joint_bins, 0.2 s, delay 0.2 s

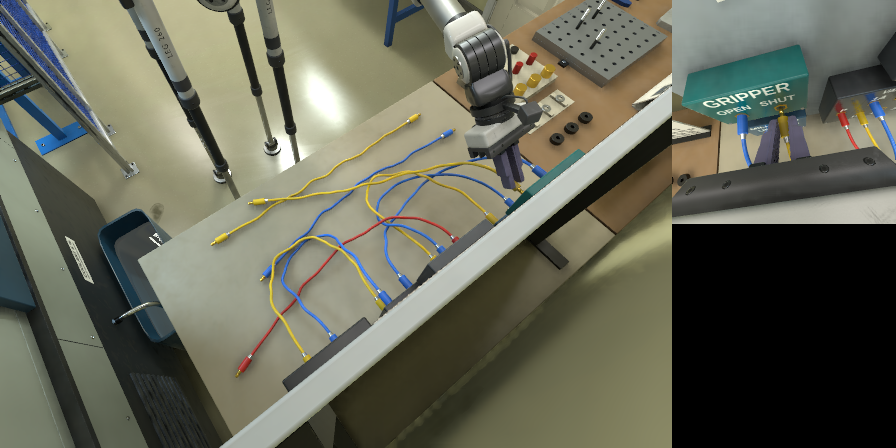R joints -59 98 88 78 103 52 -28, 960 206 212, 70 3 -71, 4 -100 -1, 14. Torso joints 676. Base. Camera 1066 -259 769, -35 24 -90, 58 82 -1

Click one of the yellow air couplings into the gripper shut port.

131 128 128 123 127 128 130 0 128 128 128 128
